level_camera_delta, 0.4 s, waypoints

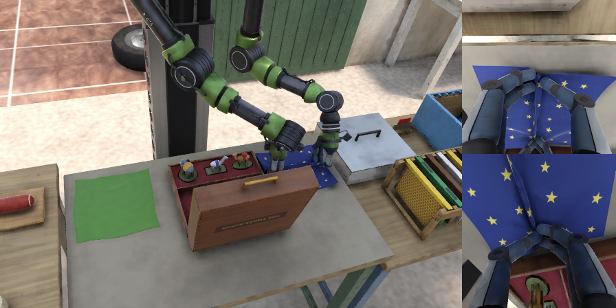R 229 971 899, 0 100 0, 11 0 -99, 0, tips 0 -5 142, 12 5 144, -12 5 144. L 406 971 947, -1 100 2, 22 3 -98, 6, tips 0 10 142, 12 -13 144, -12 -12 144. Base. Camera 985, 6 71 70, 100 -9 0

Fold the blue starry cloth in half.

R500500500t500514492i500489495m500489495 L500500500500500500522t500514504i500491503m500491503 B500500500
